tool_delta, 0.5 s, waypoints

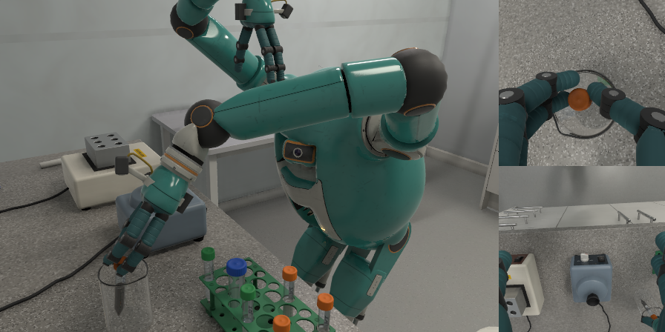R 14 149 900, 0 100 0, 52 0 -85, 126, tips 0 -75 146, 12 74 147, -12 74 147. L -189 352 513, -55 74 -39, -34 23 91, 10, tips 0 13 145, 12 -10 145, -12 -17 147. Camera 1378, 0 38 93, 100 0 0

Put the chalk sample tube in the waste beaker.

R500500500 L495503508500499501490t500495498i500500500m500508497
